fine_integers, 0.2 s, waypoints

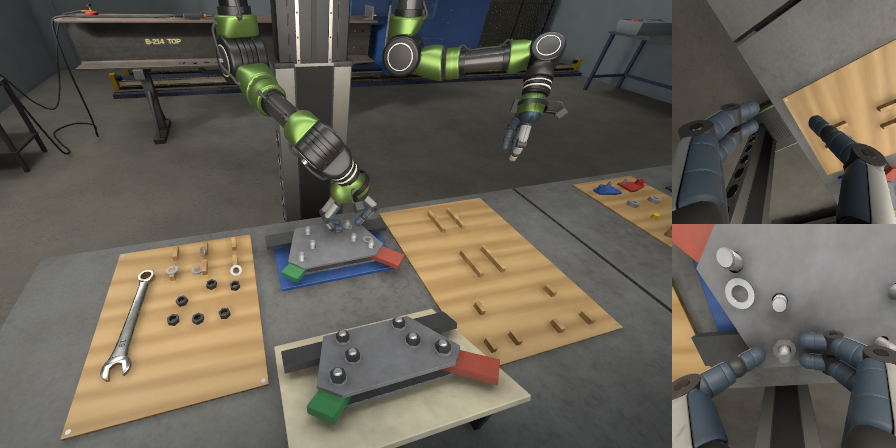R 405 -28 36, 0 0 -100, 1 -100 0, 32, tips 0 -27 129, 12 22 131, -12 22 130. L 349 452 164, -1 0 -100, 83 -56 0, 55, tips 0 37 146, 12 -35 146, -12 -36 146. Base. Camera 969 -243 537, -74 24 -63, 28 96 4
40485,-2776,3604,-31367,-132,-21,3187,0,-2661,12922,1151,2235,13067,-1152,2236,13017,34865,45208,16392,-27774,-14646,94,5504,0,3656,14565,1152,-3497,14619,-1151,-3618,14643,0,0,0

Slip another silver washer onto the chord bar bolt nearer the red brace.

40441,-2771,4452,-31415,-201,-31,3326,0,-2830,12987,1152,2261,13060,-1152,2257,13009,34906,45214,16373,-27769,-14643,77,5548,0,3652,14570,1151,-3527,14623,-1151,-3626,14638,5,10,2
